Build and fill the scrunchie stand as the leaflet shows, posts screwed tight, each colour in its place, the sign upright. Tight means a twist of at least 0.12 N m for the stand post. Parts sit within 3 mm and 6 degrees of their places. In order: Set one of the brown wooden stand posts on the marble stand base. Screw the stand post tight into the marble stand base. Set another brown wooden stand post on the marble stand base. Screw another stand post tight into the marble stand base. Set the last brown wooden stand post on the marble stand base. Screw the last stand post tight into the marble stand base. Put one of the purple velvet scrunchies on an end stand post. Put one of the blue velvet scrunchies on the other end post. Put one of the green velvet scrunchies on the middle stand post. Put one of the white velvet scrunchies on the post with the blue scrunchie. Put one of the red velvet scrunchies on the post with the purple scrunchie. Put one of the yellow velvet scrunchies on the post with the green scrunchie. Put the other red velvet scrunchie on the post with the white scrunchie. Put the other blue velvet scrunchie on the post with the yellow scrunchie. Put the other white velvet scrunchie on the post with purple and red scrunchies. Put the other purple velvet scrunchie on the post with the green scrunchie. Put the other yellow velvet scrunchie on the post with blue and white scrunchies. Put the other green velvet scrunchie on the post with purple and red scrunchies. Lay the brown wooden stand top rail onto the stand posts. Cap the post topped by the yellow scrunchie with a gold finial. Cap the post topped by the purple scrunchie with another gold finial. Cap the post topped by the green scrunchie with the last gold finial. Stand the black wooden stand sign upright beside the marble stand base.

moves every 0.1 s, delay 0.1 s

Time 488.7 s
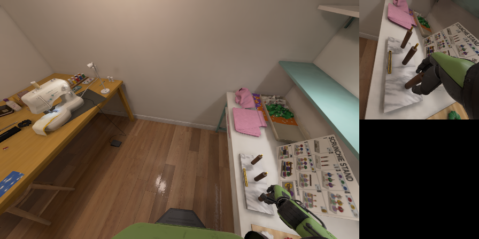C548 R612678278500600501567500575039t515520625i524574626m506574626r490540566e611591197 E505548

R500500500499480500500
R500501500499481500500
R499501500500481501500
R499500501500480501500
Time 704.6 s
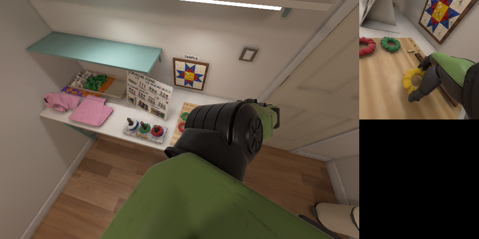C560 R562702365488599493464502593080t515498625i524592626m506593626r490542556e580594307 E442560

R467491499500495499500
R460490498500496500500
R455489496501496501500
R452489496501496502500
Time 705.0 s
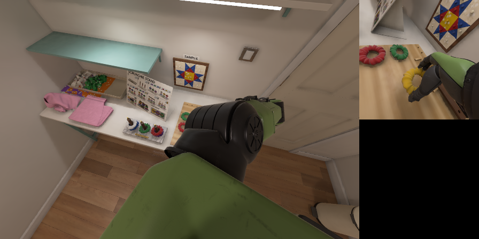C560 R547699365490599492458503591080t515498625i524592626m506593626r490542556e580591310 E442560

R451488497502497502500
R453487497502498502500
R453486496503498503500
R452486495503498503500
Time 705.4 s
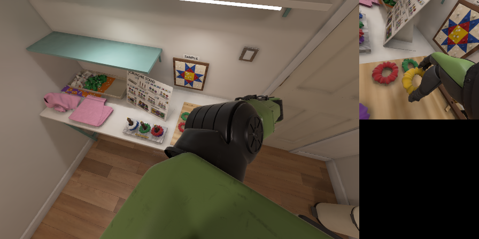C560 R526693363487599495454499589080t515498625i524592626m506593626r490542556e579592311 E442560

R453486494503499503500
R453484495503500503500
R454483496503500503500t499509501m501496499r500501500
R454482496503501503500
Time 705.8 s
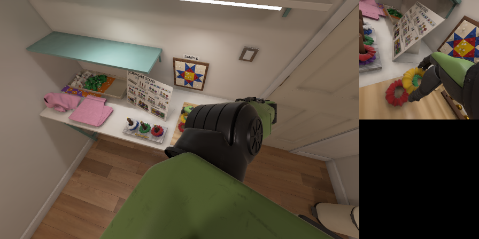C560 R506687361483599500454492588080t515498625i524592626m506593626r490542556e575598310 E442560

R455481497503502504500
R455481498503502504500
R455482498502503504500
R454482497501504504500
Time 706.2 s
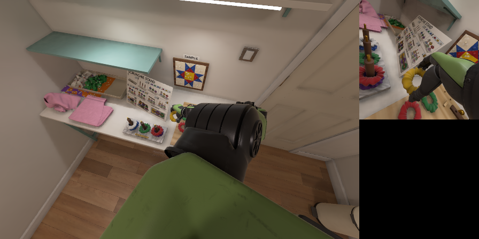C560 R487679360478597505457486589080t514498625i524592626m507593625r490543556e568607307 E442560

R454483496500504504500
R453485495499505504500
R453487494498505504500
R453489493496504504500t502509501i499495500
